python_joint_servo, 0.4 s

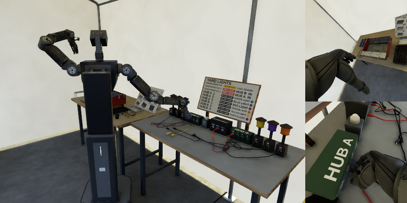R joints -4 37 63 46 7 -57 97, 169 -776 860, 53 -19 -82, -80 -45 -41, 3, tips 13 27 90, 16 48 93, 6 38 53, -8 36 48, -18 35 43. L joints -8 131 35 97 117 -70 29, 480 304 1465, 0 0 -100, -100 0 0, 81, tips 13 10 103, 18 -89 104, 3 -90 105, -11 -90 102, -24 -88 86. Torso joints 890. Base. Camera -1617 -315 1570, 96 -6 -28, -6 -100 0
right.servo_j([-0.066, 0.652, 1.099, 0.801, 0.121, -0.993, 1.702])
right.gripper.move(0.003)
right.move_thumb(0.013, 0.027, 0.090)
right.move_index(0.016, 0.048, 0.093)
right.move_middle(0.006, 0.038, 0.053)
right.move_ring(-0.008, 0.036, 0.048)
right.move_little(-0.018, 0.035, 0.043)
left.servo_j([-0.148, 2.284, 0.604, 1.693, 2.035, -1.224, 0.512])
left.gripper.move(0.081)
left.move_thumb(0.013, 0.010, 0.103)
left.move_index(0.018, -0.089, 0.104)
left.move_middle(0.003, -0.090, 0.105)
left.move_ring(-0.011, -0.090, 0.102)
left.move_little(-0.024, -0.088, 0.086)
torso.move(0.890)
base.move(0.000, 0.000, 0.000)

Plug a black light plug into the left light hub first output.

right.servo_j([-0.068, 0.647, 1.099, 0.810, 0.119, -0.997, 1.704])
right.gripper.move(0.010)
right.move_thumb(0.013, 0.021, 0.090)
right.move_index(0.016, 0.054, 0.092)
right.move_middle(0.006, 0.037, 0.054)
right.move_ring(-0.008, 0.036, 0.047)
